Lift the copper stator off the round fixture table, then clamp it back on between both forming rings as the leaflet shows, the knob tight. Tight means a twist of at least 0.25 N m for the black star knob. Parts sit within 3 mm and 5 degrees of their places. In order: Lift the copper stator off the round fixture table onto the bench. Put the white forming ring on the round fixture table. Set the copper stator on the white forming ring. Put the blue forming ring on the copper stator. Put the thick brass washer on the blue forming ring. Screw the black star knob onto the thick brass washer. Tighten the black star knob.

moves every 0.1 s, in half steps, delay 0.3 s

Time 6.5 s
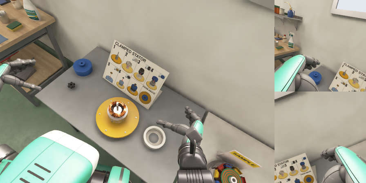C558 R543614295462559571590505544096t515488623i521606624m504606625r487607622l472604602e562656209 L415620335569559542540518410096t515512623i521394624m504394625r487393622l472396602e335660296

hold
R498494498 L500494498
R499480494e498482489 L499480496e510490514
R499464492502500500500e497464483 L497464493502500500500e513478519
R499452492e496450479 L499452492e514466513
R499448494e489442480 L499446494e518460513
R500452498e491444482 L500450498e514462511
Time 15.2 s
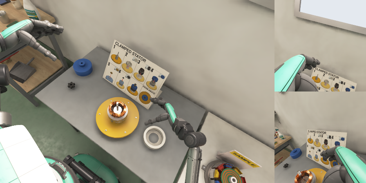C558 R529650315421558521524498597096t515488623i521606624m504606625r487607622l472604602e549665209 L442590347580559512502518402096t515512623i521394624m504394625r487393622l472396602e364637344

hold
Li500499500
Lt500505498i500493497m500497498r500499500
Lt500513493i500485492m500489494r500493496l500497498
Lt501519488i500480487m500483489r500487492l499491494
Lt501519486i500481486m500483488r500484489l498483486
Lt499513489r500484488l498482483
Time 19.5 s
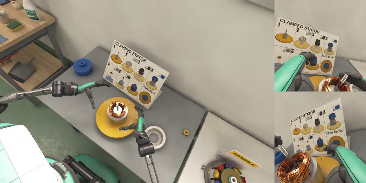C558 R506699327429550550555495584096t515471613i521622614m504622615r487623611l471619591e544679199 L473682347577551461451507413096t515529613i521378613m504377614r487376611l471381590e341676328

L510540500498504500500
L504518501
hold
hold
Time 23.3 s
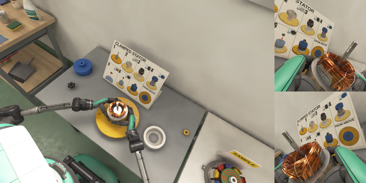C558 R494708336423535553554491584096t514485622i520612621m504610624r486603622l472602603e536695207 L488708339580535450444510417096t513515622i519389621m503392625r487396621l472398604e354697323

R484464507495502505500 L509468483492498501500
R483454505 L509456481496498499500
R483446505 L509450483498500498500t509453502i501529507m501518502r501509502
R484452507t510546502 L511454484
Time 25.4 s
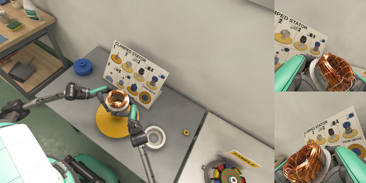C558 R494674336422533553556498583096t503488621i520613620m504612623r485604622l472602603e540690212 L489675339579536450446502416096t502512621i518388621m502390624r486393620l472398604e359694329

R460416507 L479418482
R433440512 L451444487
R408464516 L426468493
R393478520 L413482497
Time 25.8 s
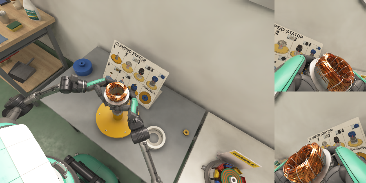C558 R492658336422533553556498583096t503488621i520613620m504612623r485604622l472602603e542686219 L487658339579536451446503416096t502512621i518388621m502389624r486393620l472398604e364689334

R393482520e467510584 L411486496502504498500
R395484520e463506583 L414490495
R397484518e457506584 L418490494
R399484519e451504585 L420490494e457516446
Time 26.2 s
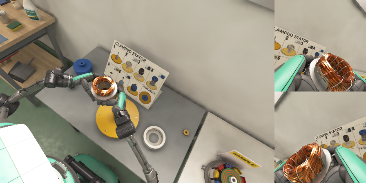C558 R476654340422533553555498583096t503488621i520613620m504612623r485604622l472602603e539688232 L471654343579536451447503416096t502512621i518387621m502389624r486393620l472398604e350683331

R397484518e445502582 L418490494
R397486520e441498579 L416492495
R397488520e438494574 L418496496
R399498519e438498566 L419506496
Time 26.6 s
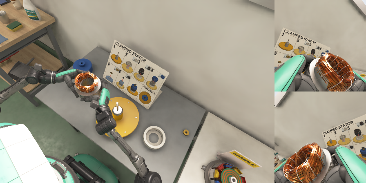C558 R457654344422533553555498583096t502488621i520613620m503612623r485604622l472602603e531690247 L452654347580535451447503415096t502512621i518387621m503389624r486392620l472398604e334681319

R403504517e437500556 L424514495
R412520517e440506542 L430528492
R420530514e446512527 L441540492502506502500
R433544512e455518512 L453552490
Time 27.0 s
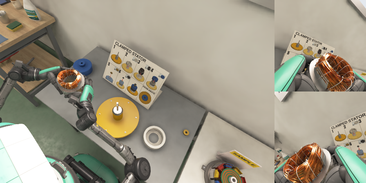C558 R437656348422533553555498583096t502488621i520613620m503612623r485604622l472602603e519691260 L432656351580535451447503415096t502512621i518387621m503389624r486392620l472398604e334693307

R448550509e465522502 L466560488
R462558508e475526494 L480568484
R473562505e482526487 L493572483
R481564503e489526480 L501574482
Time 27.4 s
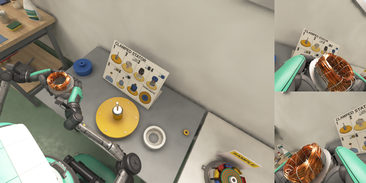C558 R423666350422533553555498583096t502488621i520613620m503612623r484604622l472602603e509695264 L418667354580535451447503415096t502512621i518387621m503389624r486392620l472398604e336701296

R487564502e492524476 L507574481
R490564500e492524474 L510574479
R492564501e492522476 L512574480
R491564503e490522478 L511574482
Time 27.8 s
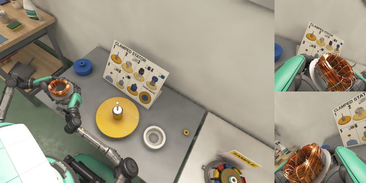C558 R419683351422534553556498583096t502488621i520613620m503612623r484604622l472602603e506702259 L414684354580535451447503415096t503512621i518387621m503389624r486392620l472398604e338707287

R491558503e487520481 L511568484
R491540503e488514488 L511552484
R491524503e489508494 L511536482
R491510503e492504501 L511522482
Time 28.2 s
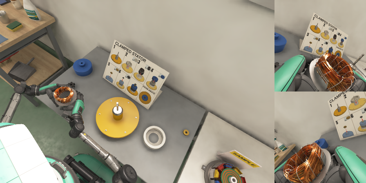C558 R419701351422533553556498583096t502488621i520613620m503612623r484604622l472602603e505708252 L414701354580535451447503416096t503512621i518387621m503389624r486392620l472398604e342710280

R491504503 L511516482
R491502503 L511514484
R491502505 L511512484
R491500505 L511512484
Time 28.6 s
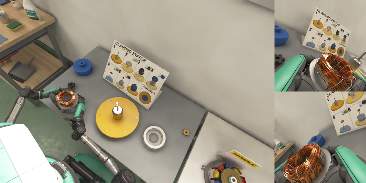C558 R420710351422533553556498583096t502488621i520613620m503612623r484604622l472602603e504711248 L414711354580535451446503416096t503512621i518387621m503389624r486392620l472398604e344712277

R491500503 L511512484
R491500503 L511512484
R491498505504498499500 L511510486
R493494505506498499500 L508504487504504499500
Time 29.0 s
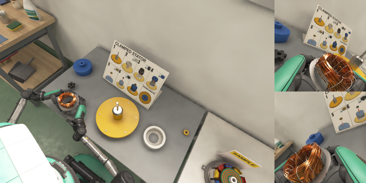C558 R419715351422534553556498583096t502488621i520613620m503612623r484604622l472602603e503713246 L414715354580535451446503416096t503512621i518387621m503389624r486393620l472398604e344712276

R495496503507498497500 L508502491
R497498504507500495500 L505504493505502497500
R500502502507500495500e496500501 L503504494507502497500
R498500502507502497500t504547501
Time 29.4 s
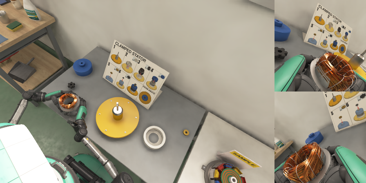C558 R420718351422533553555497583096t506487621i520613620m503612624r485603622l472602603e502714244 L414718354579536451446505416096t506512622i519387621m503389624r487393620l472398604e345713276

R497500504 L505502493t502453501m501517502r501508502
Rt500547501
R497498504 Lt500453501
Rt498537503i500478506m500486502r502497500l501499501 L503502492t499463503i500522506m500513502r500506501
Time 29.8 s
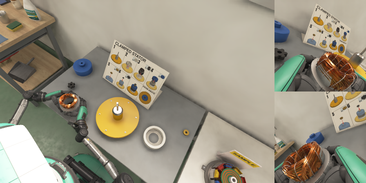C558 R420719351422532553554494584096t511487622i521613620m504611624r485602622l472602603e503713244 L414719354579536450445507417096t511513622i519387621m504390624r487394621l472398604e346713277

R502498500t499512503i500493503m500495501r501499500l500500501 L499500496t500488503i500507503m500504501r500502500
R509498497t500499500i500501500m500501500r500501500l500501500 L494500499t500501500i500499500m500499500r500499500
R513498494t500499500i500501499m500501499r500502500l500503498 L489500502i500499499m500499499r500499500l500499499
R514498492t500499500i500502499m500502499r500503500l500501499 L489500502t499502499i500499499m500498498r500498500l500498499
R509498494t500499500i500503498m500503498r500503500l500501499 L491498505t500503499i500499499m500498498r500497500l500497498
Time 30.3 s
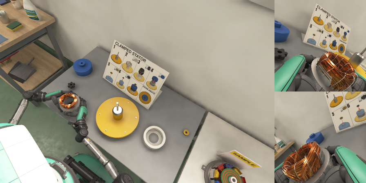C558 R420719351422532553554494584096t512486622i521614620m504612624r485602622l472602604e503713244 L414719354579536450445507417096t512513622i520386620m504389624r488394620l472398604e346713277

R509498494t501496498i500505496m500505496r500507497l500507495 L491498506t500505498i500495497m500495497r500493497l500494496
R512496492t502490495i500509493m500509493r501509495l499515489 L488496508t502510495i500492494m500491494r500491494l500490493
R518492489498500498500t503487492i500512490m500511491r502513492l498518486 L484490511t502513492i501489490m500489491r500491493l499486489
R525480482495500493500t505490494i500508494m500507494l499513489e540480503 L473480516503498505500t503511493i501493494m500492493r500492494
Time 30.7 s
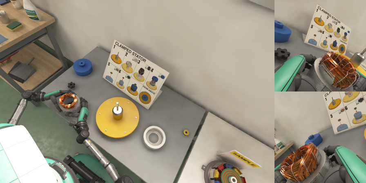C558 R423718349422532554555493583096t511484621i521616619m504614622r485605622l473600605e504714241 L412719355579536451445507417096t511516621i520384619m504387622r488391620l472397603e346713277

R530468479492500488500t503495496i500502498m500502498r501509494l499507494e551468511 L466472520505498509500i501498498m500497497r500493495
R526462480488502486500i500497502r500506496e545464522 L468464519506500513500t504502498i500503502
R517464485485502483500i500496503l499504497e534466528 L473462514507500517500t502500499m500501501l499496497
R510472492486500485500t496501499i500496503 L482470509505498515500t499499499i500502502r500499500
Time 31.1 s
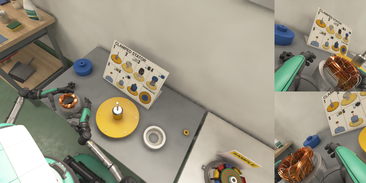C558 R428716346424536554555493583096t516471614i521627610m504624614r487619614l472615594e509712240 L407717358579539452446507416096t514529614i521374611m504376614r487380613l472387596e344712279

R505480495492498490500t499500499 L489478506505500509500t499499500l499496496
L496490501503500505500l500497497
Rt501500500 Ll500498498
hold
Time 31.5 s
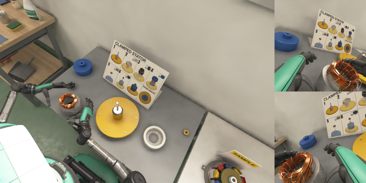C558 R431710343429549551555495583096t514471613i521623613m504623614r487623611l471619591e516706245 L402710361575549454445505416096t515529613i521377613m504377615r487376611l472383593e339708282

R500498500
hold
L500498500
hold
L498496500
hold
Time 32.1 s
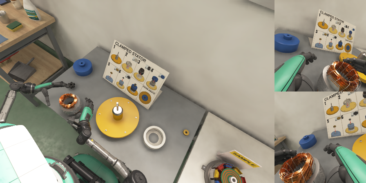C558 R431709343429550550555495583096t515471613i521622614m504623614r487623611l471619590e517704246 L401710361574550455445505416096t515529613i521378614m504377615r487376611l471381590e339707283

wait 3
Rt500504503i500496504m500497502r500499501
Rt500509506i500489508m500492506r500495504l500498502
Rt499514508i500487509m500489508r500492506l500494506
Rt501513507i500487507m500489508r500489507l500490509
